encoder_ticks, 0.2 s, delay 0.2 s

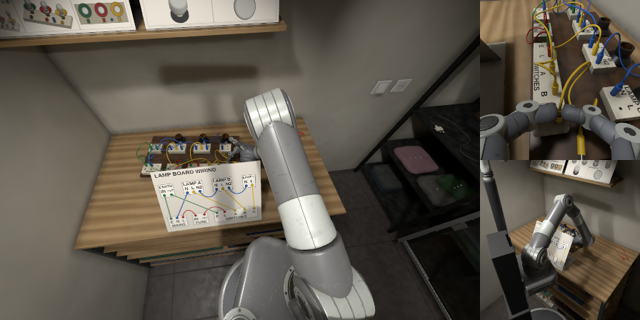R joints -38 58 -23 105 76 82 -87, 520 387 81, -9 81 -58, 99 11 0, 3, tips 0 -14 158, 30 125 157, 0 12 160, -30 125 157. Torso joints 838. Base. Head 16 55. Camera 9 176 876, 55 16 -82, 27 -96 0
1616,2708,1781,3245,2912,2984,1055,3,0,-14,158,30,125,157,0,12,160,-30,125,157,838,0,0,2048,2228,2675

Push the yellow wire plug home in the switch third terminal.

1619,2720,1786,3239,2918,2982,1049,0,0,-10,156,30,123,158,0,4,157,-30,123,159,838,0,0,2048,2227,2675
